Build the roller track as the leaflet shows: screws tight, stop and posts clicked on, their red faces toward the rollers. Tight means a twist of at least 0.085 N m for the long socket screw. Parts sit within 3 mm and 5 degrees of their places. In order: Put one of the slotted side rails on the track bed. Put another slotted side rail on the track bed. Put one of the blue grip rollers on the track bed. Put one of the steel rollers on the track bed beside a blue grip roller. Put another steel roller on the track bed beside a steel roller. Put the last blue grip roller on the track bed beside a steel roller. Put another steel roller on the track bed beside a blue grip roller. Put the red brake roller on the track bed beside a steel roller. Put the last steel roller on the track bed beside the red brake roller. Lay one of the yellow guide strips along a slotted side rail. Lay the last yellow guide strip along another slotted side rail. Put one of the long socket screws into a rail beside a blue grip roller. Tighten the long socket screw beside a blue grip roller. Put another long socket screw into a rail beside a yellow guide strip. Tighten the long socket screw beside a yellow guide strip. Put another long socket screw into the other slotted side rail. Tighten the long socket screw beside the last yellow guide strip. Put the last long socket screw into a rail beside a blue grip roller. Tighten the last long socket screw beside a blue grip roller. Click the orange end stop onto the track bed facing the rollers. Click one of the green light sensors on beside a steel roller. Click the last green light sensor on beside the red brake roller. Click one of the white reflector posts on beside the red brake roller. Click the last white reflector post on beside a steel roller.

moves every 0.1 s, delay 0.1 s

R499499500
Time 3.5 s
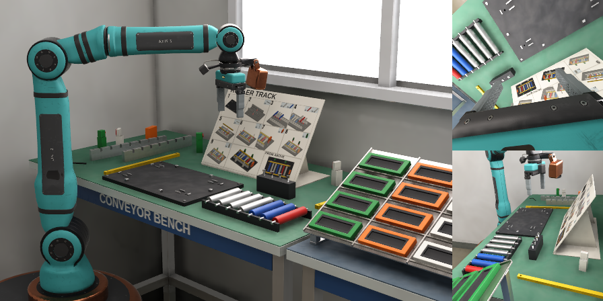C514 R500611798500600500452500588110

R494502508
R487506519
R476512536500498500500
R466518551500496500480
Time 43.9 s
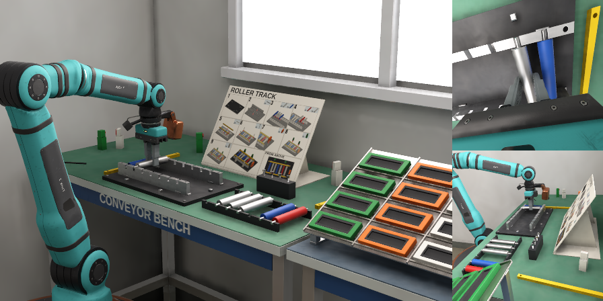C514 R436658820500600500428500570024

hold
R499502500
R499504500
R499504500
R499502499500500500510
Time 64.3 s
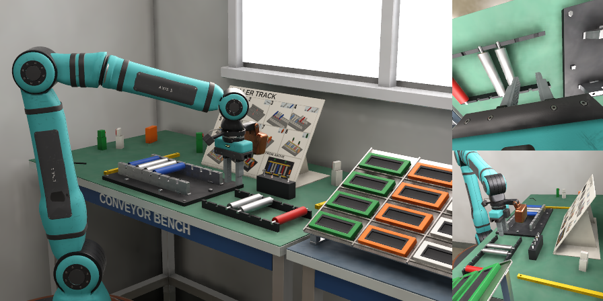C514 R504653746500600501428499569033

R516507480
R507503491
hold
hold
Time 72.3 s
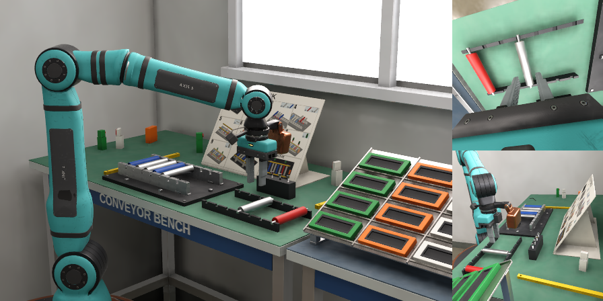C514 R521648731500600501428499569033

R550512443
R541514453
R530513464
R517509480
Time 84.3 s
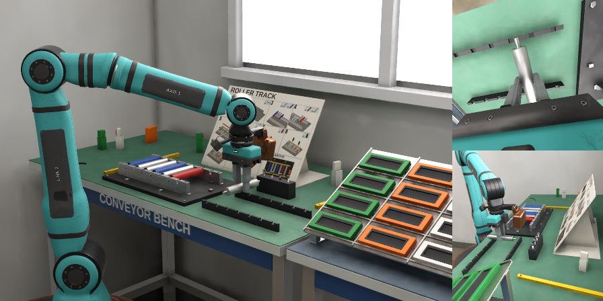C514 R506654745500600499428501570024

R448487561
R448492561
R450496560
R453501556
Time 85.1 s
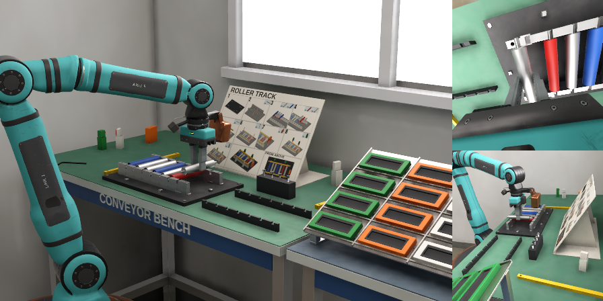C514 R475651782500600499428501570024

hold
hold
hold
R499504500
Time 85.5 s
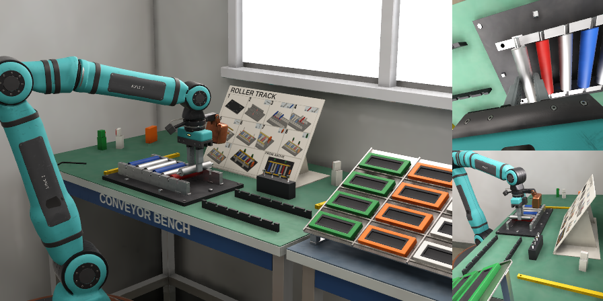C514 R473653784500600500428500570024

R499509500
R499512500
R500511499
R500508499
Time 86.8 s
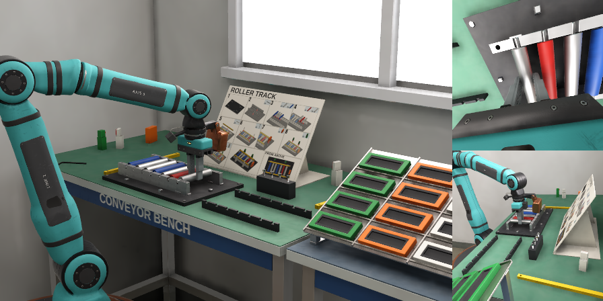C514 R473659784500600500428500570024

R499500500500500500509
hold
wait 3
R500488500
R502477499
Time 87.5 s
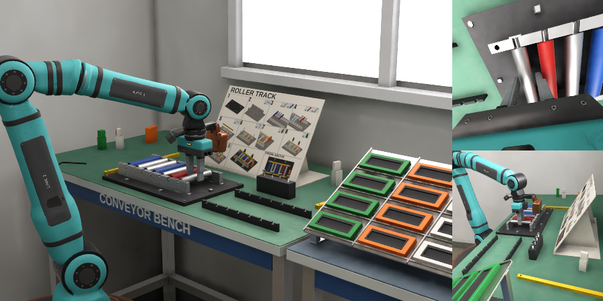C514 R473660784500600500428500570033

R511469497
R524470494
R545475491
R561481488500501500500
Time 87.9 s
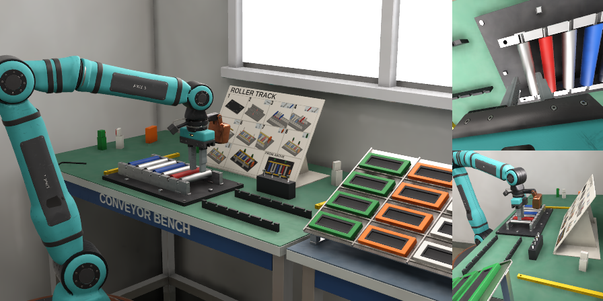C514 R476652783500600500428500570033

R572487486
R576491485500502500503
R577493484
R577494484499502499500
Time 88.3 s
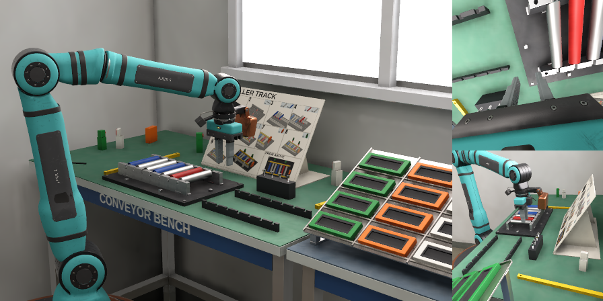C514 R496646780500600501429499570033

R577494484499502499500
R577494484
R577494484
R577494485500501499500
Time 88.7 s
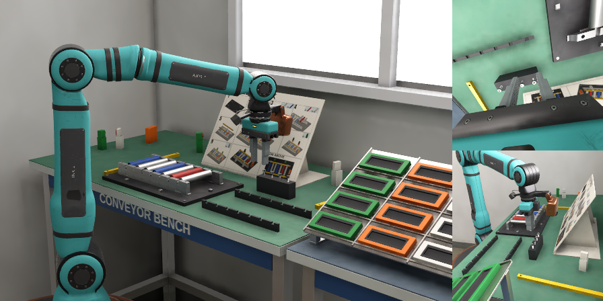C514 R526644775500600500431500572036

R577493485500502499500
R577493485
R576494485500502499500
R576494485
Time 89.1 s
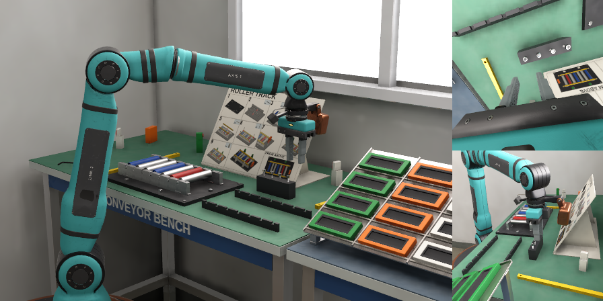C514 R553642770500600501432499573036

R574495485499502499500
R570496486
R557499489
R541502493
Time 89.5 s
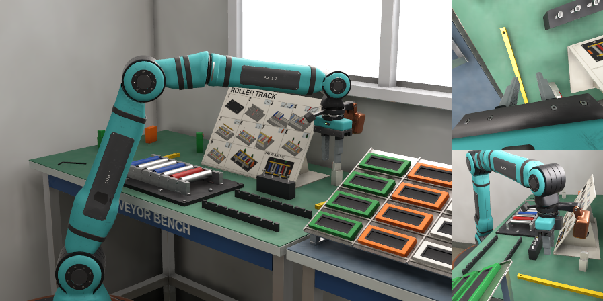C514 R579641765500600500434500575036

R523502496
hold
hold
R499498501500500500500
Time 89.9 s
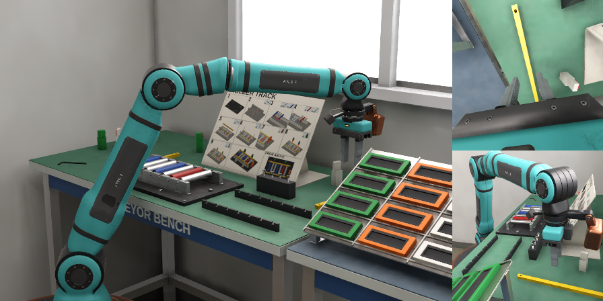C514 R590642763500600500434500575036

hold
hold
R498510500
R497523500
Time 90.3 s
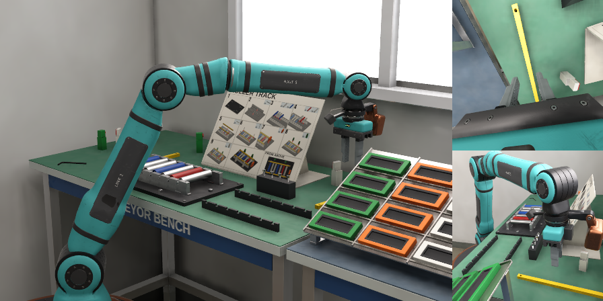C514 R590642764500600500434500575036

R497540501
R498549501
R498549501
R498543500
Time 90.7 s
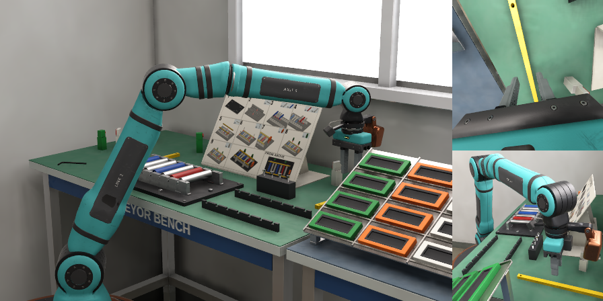C514 R590653764500600500434500575036

R498533500
R499525501
R499515501
hold
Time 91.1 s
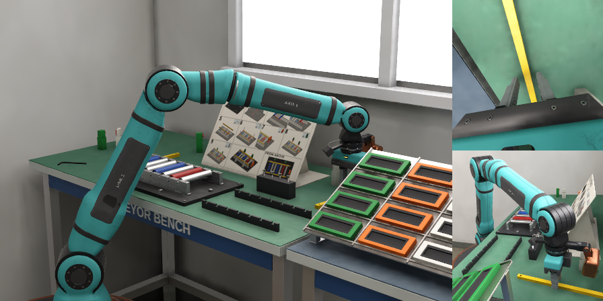C514 R590667764500600500434500575036

hold
hold
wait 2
R499499500500500500464
hold
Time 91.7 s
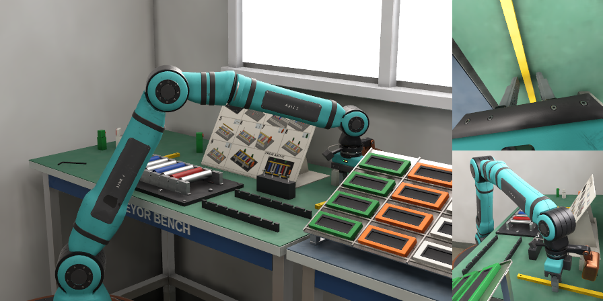C514 R590669764500600500434500575036

hold
hold
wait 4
R497484501
R492469504500502500500
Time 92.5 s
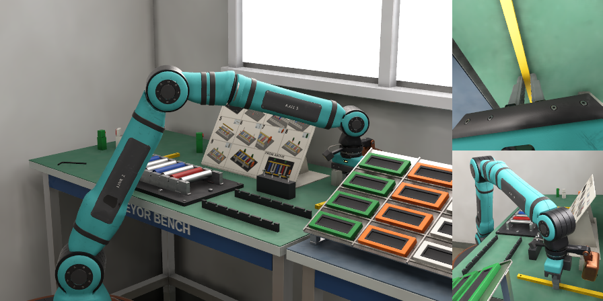C514 R590669764500600500434500575013

R477453511500507499500
R460448519500512499500
R443452526500518500500
R433459531500523500500
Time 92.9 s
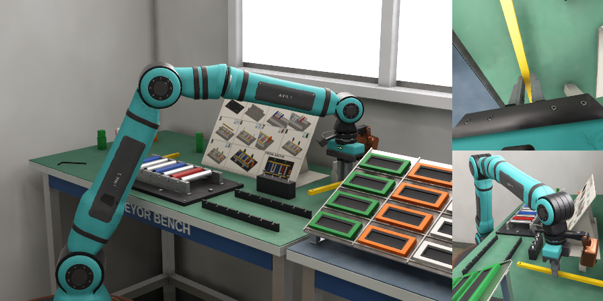C514 R584657766500600500439500579013

R428469533500525501500
R426474535501526500500
R425479535501526500500
R423482535501526500500
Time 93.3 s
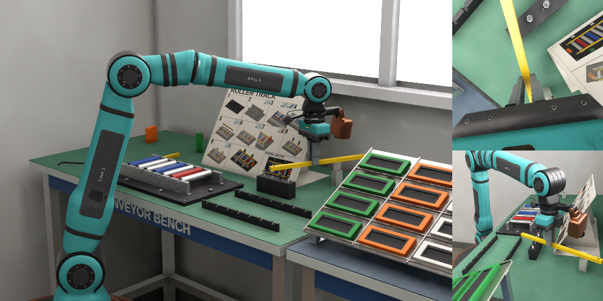C514 R560645777501600500463500593013

R423485536500526501500
R422488536500526501500
R423491536500526501500
R422494536501526500500
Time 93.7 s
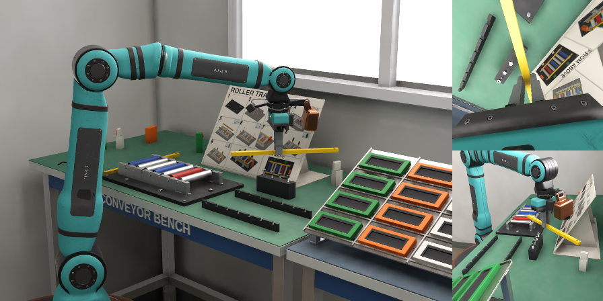C514 R534640789501600500494500600013

R422496536501526500500
R422499536501526501500
R422503536500526501500
R423506536500526501500
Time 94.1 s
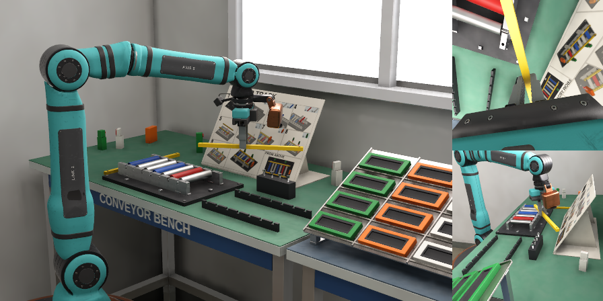C514 R507638800501600500526500597013

R423509536500526501500
R424512535501526501500
R426518534501523501500
R430522532501520501500
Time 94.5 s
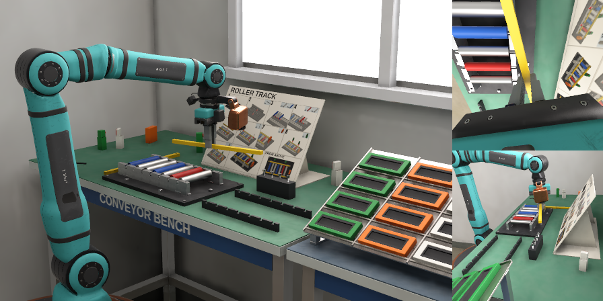C514 R481641812501600499554500584013

R445525526501513501500
R463525518501507501500
R481518509
hold
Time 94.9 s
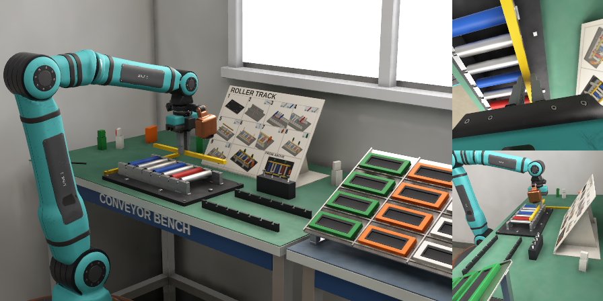C514 R462648820501600500569500573013

hold
hold
hold
R500503500
R500507500
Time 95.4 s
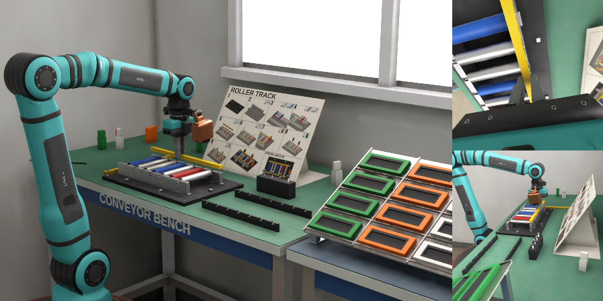C514 R459652822500600500569500572013

R500508500
R499507500
R499504500
R499503499
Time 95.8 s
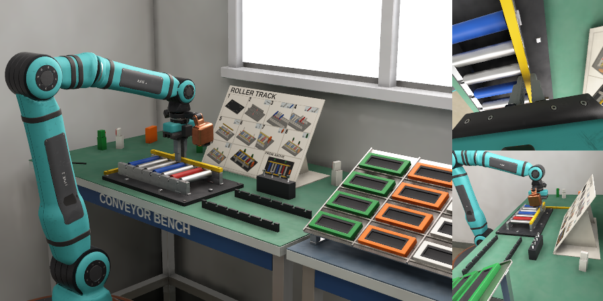C514 R459655822500600500569500572013

hold
hold
R499499500500501500500
hold
hold
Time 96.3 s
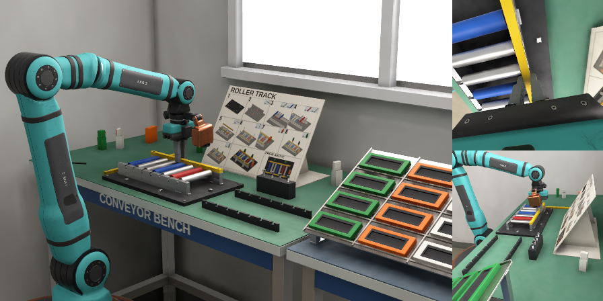C514 R459656822500600500569500572013

hold
R499499500500500500510
R499499500500500500509
hold
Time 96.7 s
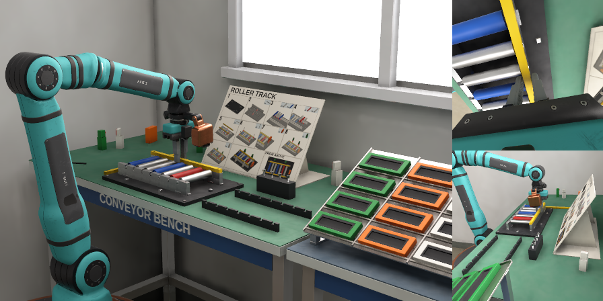C514 R459656822500600500570500572022

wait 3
R498489500
R495478503500496500500
R484469513500483500500
R472468524500466500512
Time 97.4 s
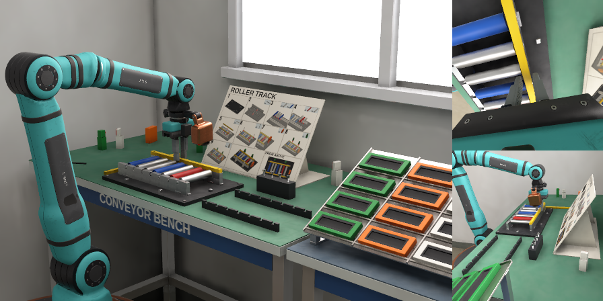C514 R458653823500600500569500572022

R459471535500450500500
R452475540500440500513
R448480544500435500500
R446485545501433500500
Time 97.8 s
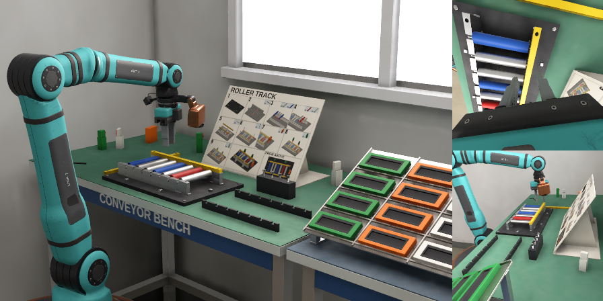C514 R447643833501600499527500596036

R445491546501433501500
R447497544501436501500
R456503537500451501500
R467508528500468501500
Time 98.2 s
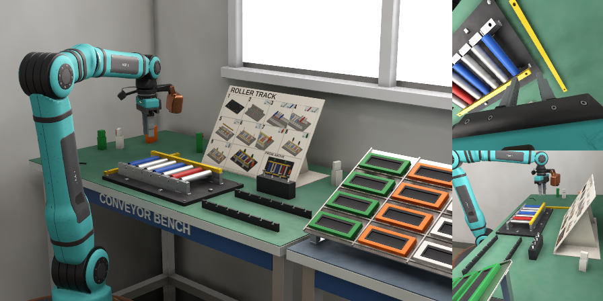C514 R428639848501600500450501587036

R480508516501485501500
R491504506501494501500
hold
hold
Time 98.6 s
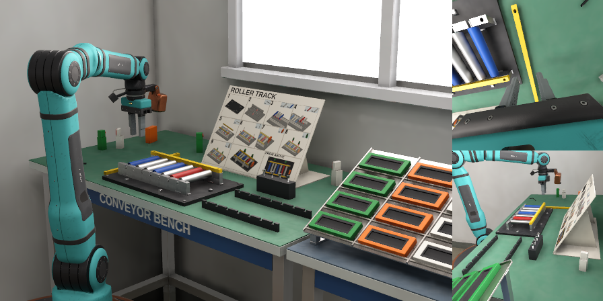C514 R420642855501600500428501569036

hold
R499499499
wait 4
R500511498
R500524498
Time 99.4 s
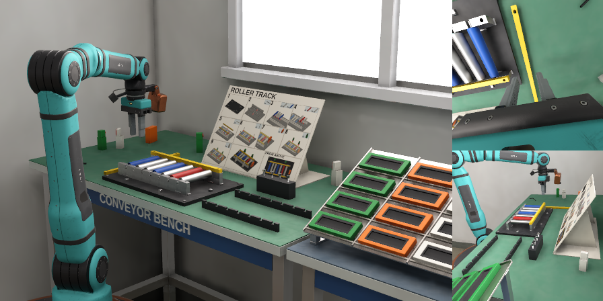C514 R419642855500600500428500569036

R500541498
R500549499
R500549499
R500542499
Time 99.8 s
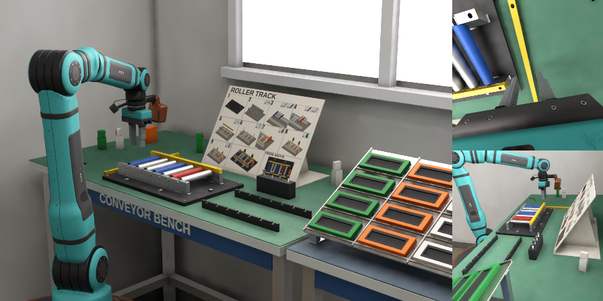C514 R420653855500600500428500569036

R499533499
R499526499
R499516499
R500507499
